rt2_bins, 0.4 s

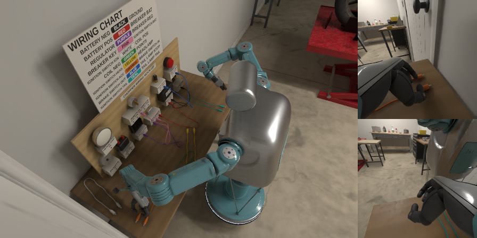R 330 -390 919, -27 -51 -82, -82 57 -8, 11, tips 18 29 106, 18 66 107, 6 44 74. L 384 576 830, -4 57 -82, 100 7 0, 9, tips 18 -29 107, 18 -65 108, 7 -43 74. Base. Camera 15 678 1927, 35 -52 -78, -87 -49 -6

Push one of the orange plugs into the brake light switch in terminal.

0 128 128 128 128 128 128 226 128 128 128 128 128 128 128 128 128 132 138 117 128 128 133 229 128 128 128 128 128 128 128 128 128 128 128 128
